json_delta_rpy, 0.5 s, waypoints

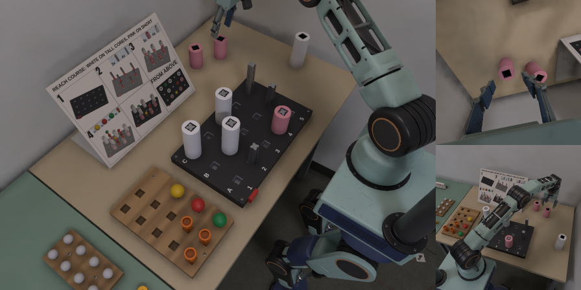R 703 -292 140, 22 0 -97, -1 100 0, 72. Camera 84 574 929, 33 -46 -82, -80 -59 0

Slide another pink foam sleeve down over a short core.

{"arm": {"position": {"x": 5.7, "y": -2.6, "z": -76.0}, "rotation": {"roll": -0.2, "pitch": -1.3, "yaw": -0.1}}}
